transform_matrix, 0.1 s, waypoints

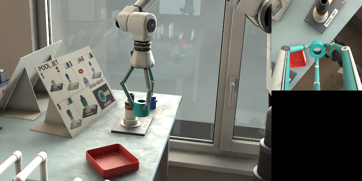R 471 -107 151, 0 0 -100, -100 2 0, 49, tips 0 -30 198, 28 17 199, -25 16 198. Base. Camera 354 1199 638, 10 -94 -31, -99 -11 2
matrix: -0.024 -1.000 -0.005 0.471 -1.000 0.024 0.001 -0.107 0.000 0.005 -1.000 0.151; gripper: 0.049; thumb: 0.000 -0.030 0.198; index: 0.028 0.017 0.199; middle: -0.025 0.016 0.198
base: 0.000 0.000 0.000

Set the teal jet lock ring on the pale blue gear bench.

matrix: -0.104 -0.995 0.001 0.470 -0.995 0.104 0.009 -0.105 -0.009 0.000 -1.000 0.131; gripper: 0.035; thumb: 0.000 0.004 0.187; index: -0.021 -0.012 0.175; middle: 0.020 -0.011 0.176
